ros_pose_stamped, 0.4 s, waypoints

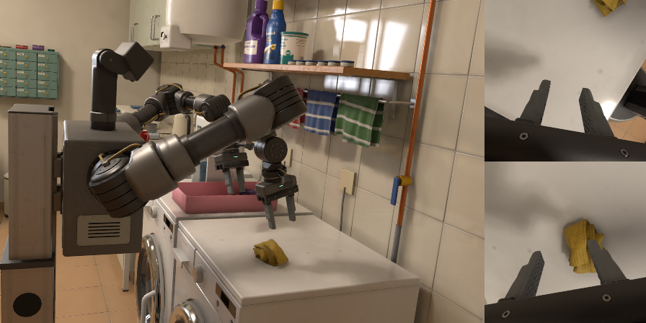R 535 -93 980, 25 -5 -97, -95 -21 -23, 60. L 501 200 995, 13 -35 -93, -93 -36 0, 40. Base. Camera -50 -1242 1375, 36 92 -18, 93 -35 8
right_pose: {position: {x: 0.5346, y: -0.0935, z: 0.9805}, orientation: {x: -0.768, y: 0.628, z: -0.115, w: 0.059}}
right_gripper: {position: 0.0599}
left_pose: {position: {x: 0.5015, y: 0.2001, z: 0.9948}, orientation: {x: 0.809, y: -0.556, z: 0.157, w: 0.108}}
left_gripper: {position: 0.0399}
base: {forward: 0.0000, left: 0.0000, turn_left: 0.000}

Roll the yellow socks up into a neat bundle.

right_pose: {position: {x: 0.5201, y: -0.0228, z: 0.9462}, orientation: {x: -0.731, y: 0.682, z: -0.035, w: 0.000}}
right_gripper: {position: 0.0645}
left_pose: {position: {x: 0.5014, y: 0.1998, z: 0.9949}, orientation: {x: 0.809, y: -0.556, z: 0.157, w: 0.108}}
